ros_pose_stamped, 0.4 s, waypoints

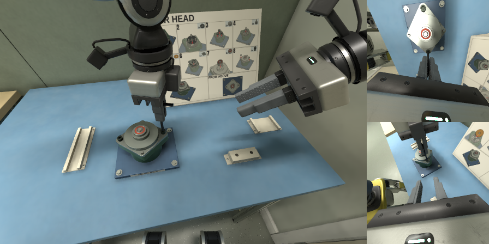R 329 -117 205, 12 76 -64, 99 -16 0, 30. L 355 49 150, 0 0 -100, 99 -16 0, 5. Base. Camera 118 -1 391, 66 0 -75, -1 -100 0
right_pose: {position: {x: 0.3287, y: -0.1168, z: 0.2052}, orientation: {x: -0.690, y: -0.588, z: -0.321, w: 0.275}}
right_gripper: {position: 0.0296}
left_pose: {position: {x: 0.3553, y: 0.0491, z: 0.1500}, orientation: {x: -0.762, y: -0.648, z: 0.000, w: 0.001}}
left_gripper: {position: 0.0053}
base: {forward: 0.0000, left: 0.0000, turn_left: 0.000}

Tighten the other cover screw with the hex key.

right_pose: {position: {x: 0.3288, y: -0.1166, z: 0.2055}, orientation: {x: -0.690, y: -0.589, z: -0.319, w: 0.274}}
left_pose: {position: {x: 0.3553, y: 0.0491, z: 0.1440}, orientation: {x: -0.751, y: -0.660, z: 0.001, w: 0.001}}
left_gripper: {position: 0.0000}
base: {forward: -0.0006, left: -0.0001, turn_left: 0.000}
